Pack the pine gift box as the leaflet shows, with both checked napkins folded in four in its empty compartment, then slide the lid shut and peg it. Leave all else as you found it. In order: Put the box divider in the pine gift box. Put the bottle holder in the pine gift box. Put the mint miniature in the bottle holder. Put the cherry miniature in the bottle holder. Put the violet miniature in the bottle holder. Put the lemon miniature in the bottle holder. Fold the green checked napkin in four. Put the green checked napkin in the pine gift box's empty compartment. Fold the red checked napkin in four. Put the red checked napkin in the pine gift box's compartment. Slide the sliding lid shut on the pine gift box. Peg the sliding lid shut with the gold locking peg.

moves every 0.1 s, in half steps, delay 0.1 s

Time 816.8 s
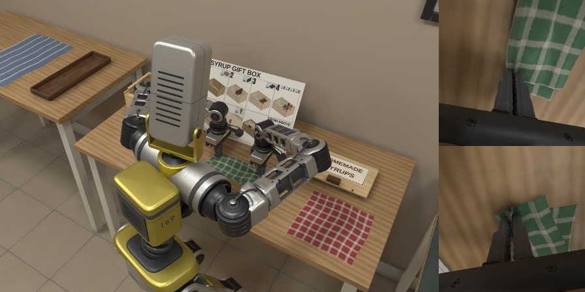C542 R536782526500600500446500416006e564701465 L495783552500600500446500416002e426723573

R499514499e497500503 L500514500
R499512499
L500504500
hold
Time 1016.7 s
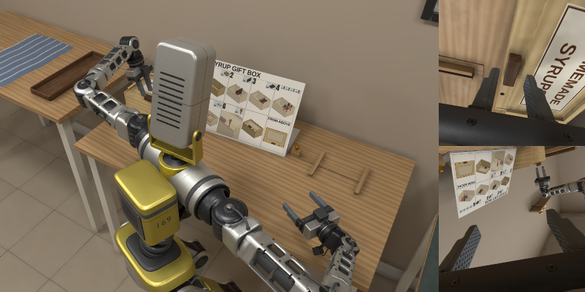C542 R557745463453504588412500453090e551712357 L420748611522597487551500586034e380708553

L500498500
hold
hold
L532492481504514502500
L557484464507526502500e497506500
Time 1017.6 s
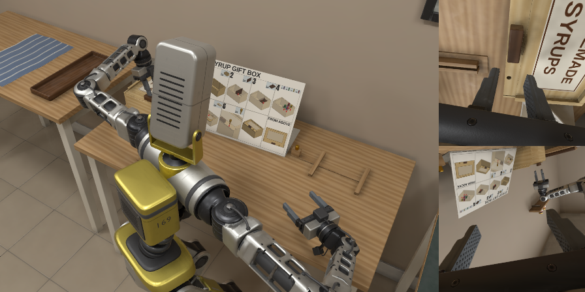C542 R557745463453504588412500453090e551712357 L428745606520597488562497579034e381709553

hold
hold
L530494479504514502500
L562486457508530503500
L576486449511536503500
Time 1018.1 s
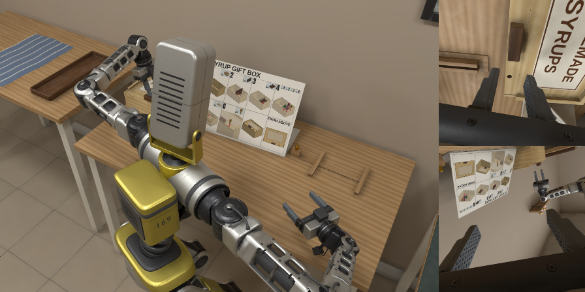C542 R557745463453504588412500453090e551712357 L430744605519597488565496576034e381708553

L577490451510534502500
L579494452510532502500
L583498451510532504500
L582500449510530504500
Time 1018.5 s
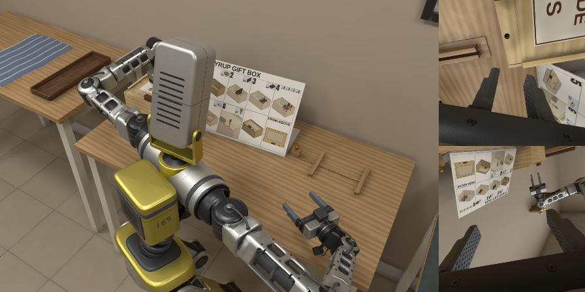C542 R557745463453504588412500453090e551712357 L450742593514599493584492554034e386708558

L582502449510528504500
L583502451510528504500
L584504452510530504500
Re500498500 L583506451511528503500e567492538
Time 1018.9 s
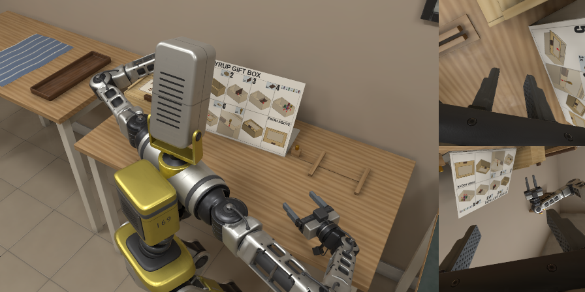C542 R557745463453504588412500453090e551712357 L466742583509600497593493536034e394708565

L583508451511528503500
L584506452513528505500
L586510454511528506503
L589510454510528502500
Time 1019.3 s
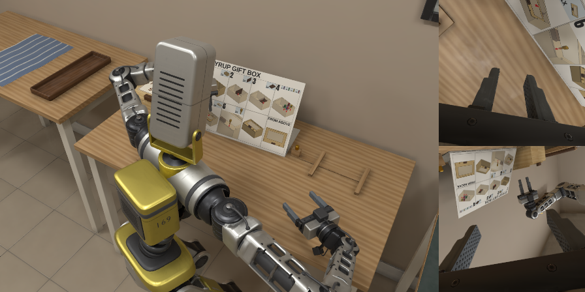C542 R557745463453504588412500453090e551712358 L484744572506600505599494515034e411707573

L589508454511526500496
L590510455511524500500e597490509
L591512460511524497495
L590510461511524497500
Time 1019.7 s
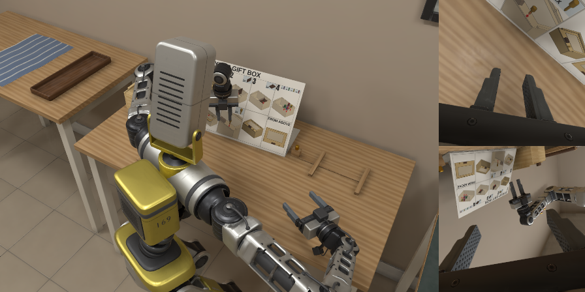C542 R557745463453504588412500453090e551712357 L504746562505599512600495494032e433705577

L590510461511524497500
L593512461511524497500
L594514462511524497500
L593516464513524496500
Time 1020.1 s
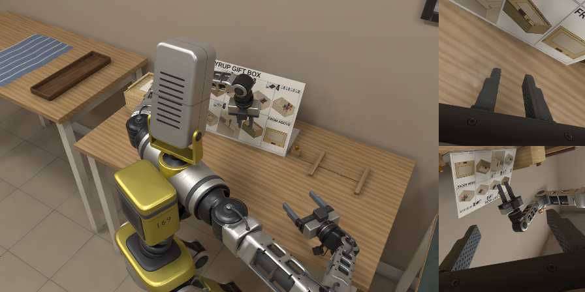C542 R557745463453504588412500453090e551712357 L526749553510598520596496474031e459705573

L591516468513524496503
L592514475511522497500
L594514485511518497494e575494456
L592514495510514499500
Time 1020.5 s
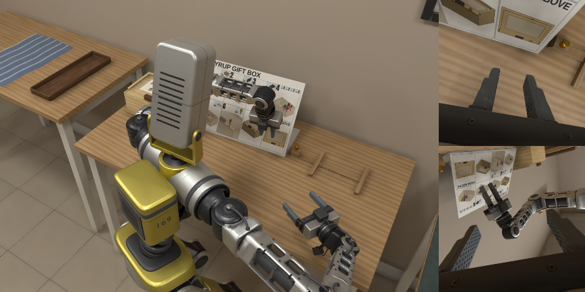C542 R557745463453504588412500453090e551712357 L544752547515596526591497459034e473706567

L586514506509510497500
L572516511506508497500
L558514514506506497500
L545510512504504499500
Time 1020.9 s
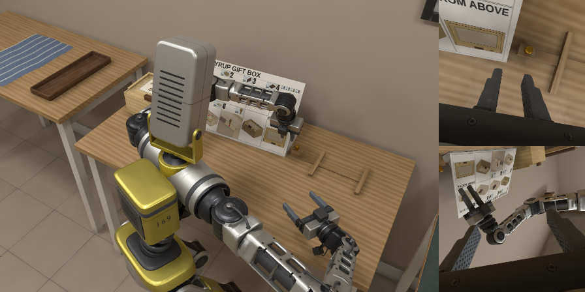C542 R557745463453504588412500453090e552711358 L562755547517594530587499451028e486706557

L534508509503502497500
L520504506501502499500
hold
hold
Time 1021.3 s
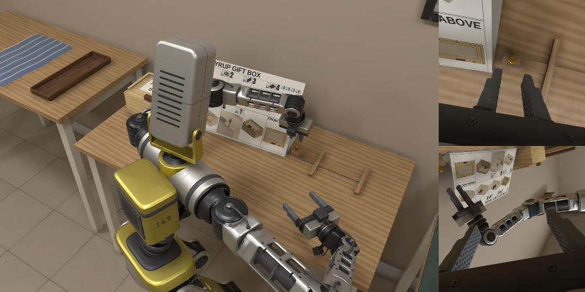C542 R557745463453504588412500453090e552711358 L570757549519593532586500449028e491707552

hold
L503518506
L507536510500500500503
L507544513
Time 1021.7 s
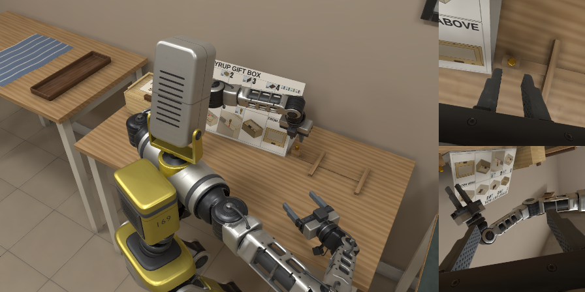C542 R557745463453504588412500453090e552711358 L571761550519593532586500449031e491709552

L505540511501500499495
L505538511
L507536510
L505528509
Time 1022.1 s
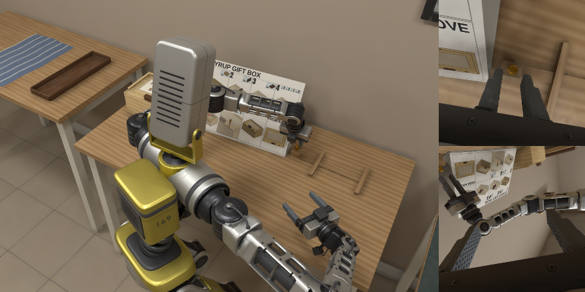C542 R557745463453504588412500453090e552711358 L572768552519593533586500449026e491713551

L504518504
L503512503
L501512504
L503512506e501498499
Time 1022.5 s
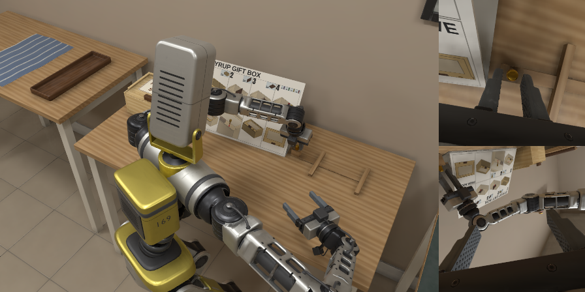C542 R557745463453504588412500453090e552711358 L573773553519593532586500449026e492716550

L501512504
L501506501
hold
hold
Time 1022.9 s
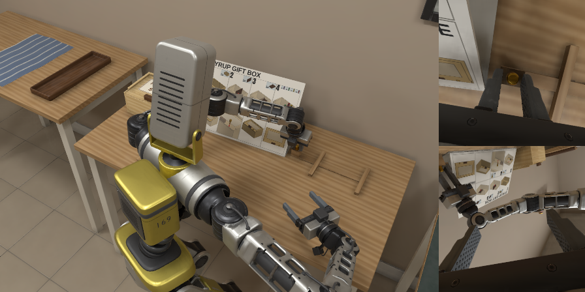C542 R557745463453504588412500453090e551711358 L573774554519593533586500449026e492716550

hold
L500500500500500500491
hold
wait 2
L500500500500500500483
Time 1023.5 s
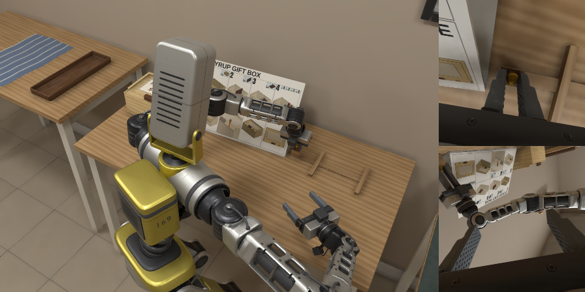C542 R557745463453504588412500453090e551711358 L573774554519593532586500449017e492716550

hold
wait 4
L499496501
L499492501
L500490500
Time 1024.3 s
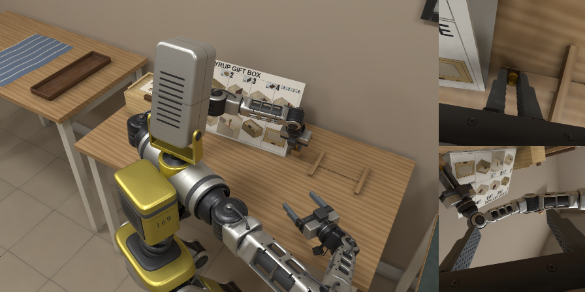C542 R557745463453504588412500453090e552711358 L573774554519593532586500449015e492715550

L500490500
L500490500
L500488500
L499484501
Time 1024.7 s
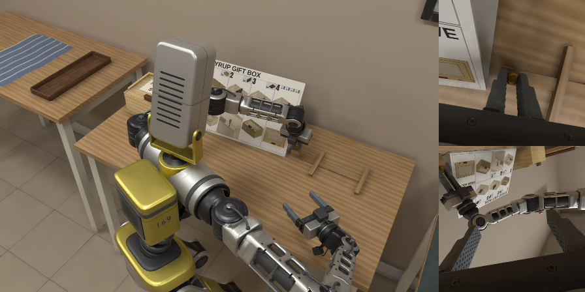C542 R557745463453504588412500453090e552711358 L573772554519593532586500449015e492715550

L499480501
L497478500
L497478500
L500478500
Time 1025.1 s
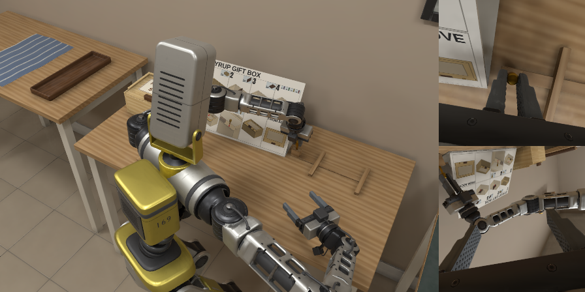C542 R557745463453504588412500453090e552711358 L573767554519593532586500449015e491712551

L501478499
L501486499
hold
L500500500
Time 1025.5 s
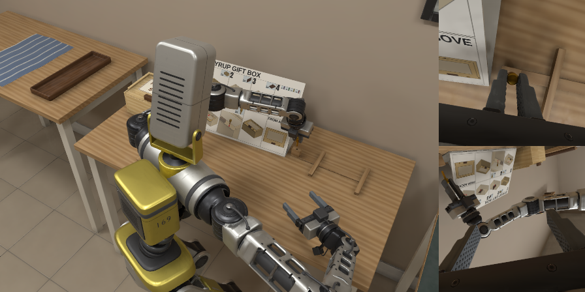C542 R557745463453504588412500453090e552711358 L573764554519593533586500449015e491711551

hold
L494496497
L471480481
L444462465
L426456466e455472543
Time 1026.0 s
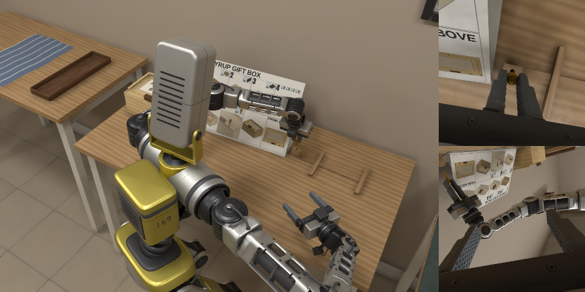C542 R557745463453504588412500453090e552711358 L570762552520593532586500449015e490710553

L417460474
L411468491
L409474507
L409476518
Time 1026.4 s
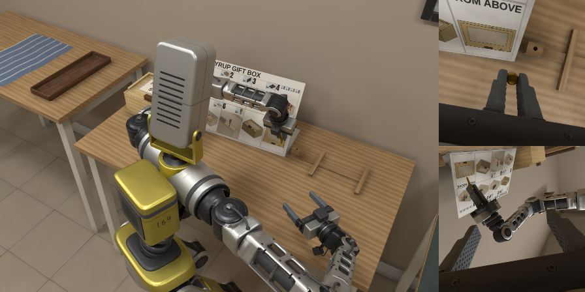C542 R557745463453503588412500453090e551712358 L553753547520592533586499449015e478705563

L410480525
L410484531e420488535
L412486535
L413488536
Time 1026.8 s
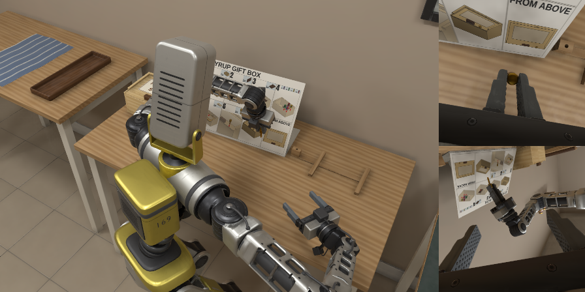C542 R557745463453503588412500453090e552711358 L534749552520592533586499449015e462703572

L413490536
L413488539
L416486542
L417486543
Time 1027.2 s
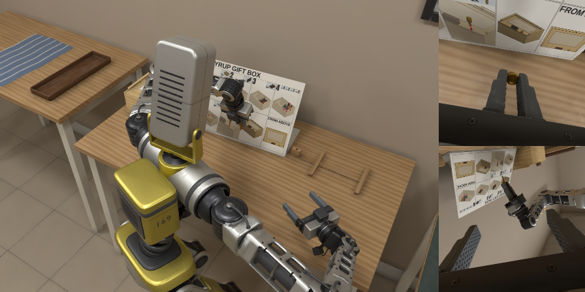C542 R557745463453503588412500453090e552711358 L512746561520592532586499449015e435704577

L416488545
L416492545
L417494543
L417496543
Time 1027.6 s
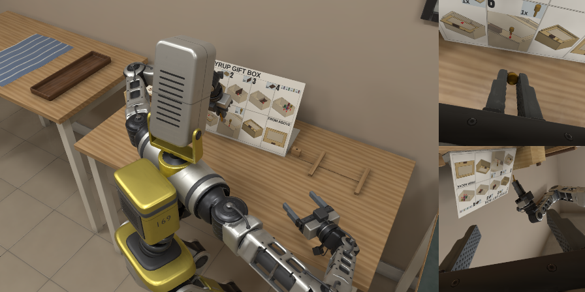C542 R557745463453504588412500453090e552711358 L496744569520592532586499449015e418705575

L418496545
L420494546
L418494545
L420496546e428516450
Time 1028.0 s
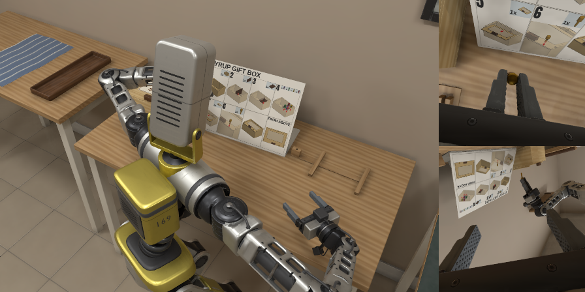C542 R557745463453504588412500453090e552711358 L478743579520593532586500449015e397707566

L420496546
L420496546
Re500496500 L420498544e452514449
L423502541
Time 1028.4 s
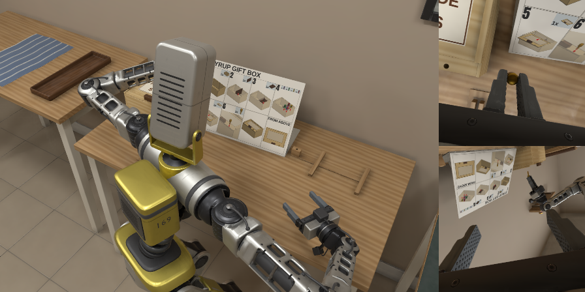C542 R557745463453504588412500453090e551712357 L461742589520593532586499449015e382709554

L428504538
L438506531
L450508526
L464512520
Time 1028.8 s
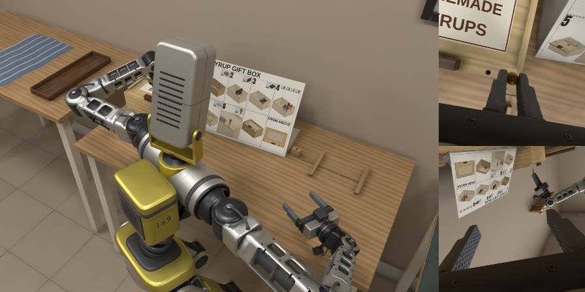C542 R557745463453504588412500453090e551712358 L445743597520593532586500449015e374712545

L474516516
L483518511e493508490
Re500498500 L489518505
L493512501e499504496
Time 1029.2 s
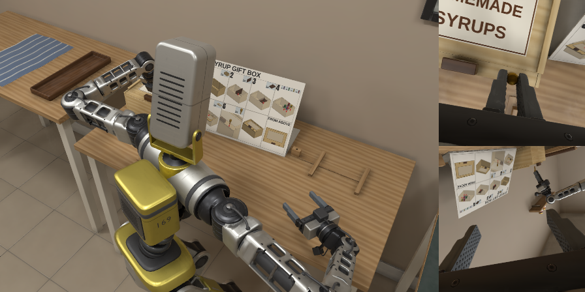C542 R557745463453504588412500453090e551712357 L439746601520593532586500449015e372713541

hold
hold
hold
hold
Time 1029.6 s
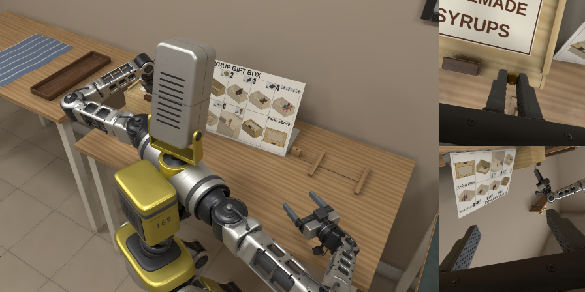C542 R557745463453504588412500453090e551712357 L438747601519593532586500449015e371713540

hold
L501502499
L500504497
hold
L500502497
L500504497
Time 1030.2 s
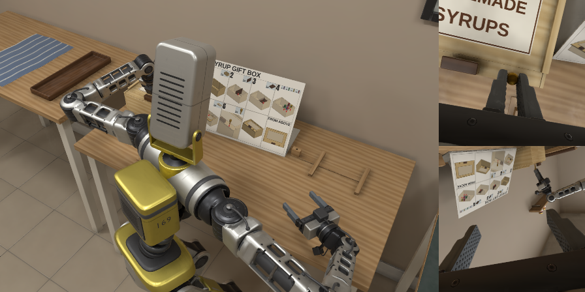C542 R557745463453504588412500453090e551712357 L438748601519593533586500449015e371713540

hold
L499502499
hold
hold
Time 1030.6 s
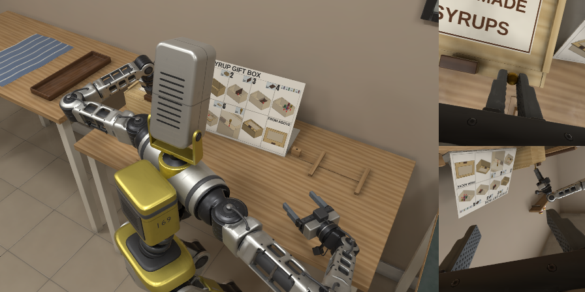C542 R557745463453504588412500453090e551712357 L438749600519593533586500449015e371713540

hold
L500502497
L499504496
L500506497
L501508499
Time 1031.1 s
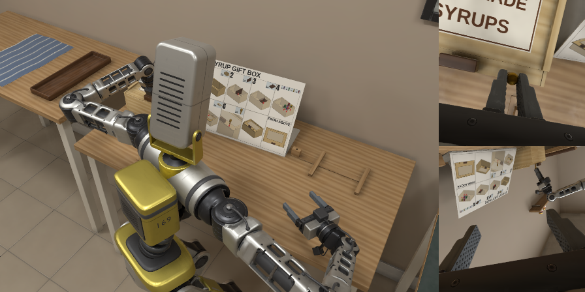C542 R557745463453504588412500453090e551712357 L438749600519593533586500449015e371713539

L500510500
L500510500
L500510500
L500510500
